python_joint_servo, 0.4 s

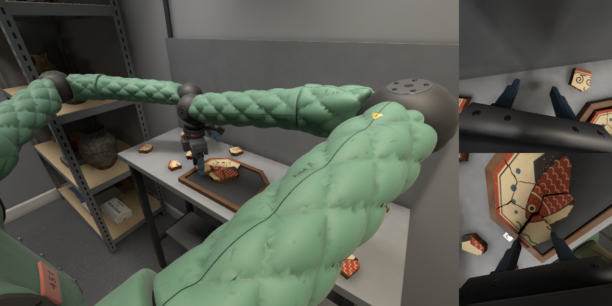R joints 106 19 -101 113 101 -79 121, 607 109 862, 0 0 -100, -49 -87 0, 61. L joints 104 52 -102 111 -99 67 -139, 809 219 870, 38 -14 -91, -35 -94 0, 61. Torso joints 473. Base. Camera 187 -370 1286, 67 54 -51, 62 -79 -2
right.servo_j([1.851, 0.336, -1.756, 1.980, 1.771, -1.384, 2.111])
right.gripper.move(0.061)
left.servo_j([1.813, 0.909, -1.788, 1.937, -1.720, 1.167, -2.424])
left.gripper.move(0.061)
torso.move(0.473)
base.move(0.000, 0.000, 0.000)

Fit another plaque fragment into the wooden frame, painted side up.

right.servo_j([1.841, 0.339, -1.764, 1.981, 1.757, -1.378, 2.110])
right.gripper.move(0.051)
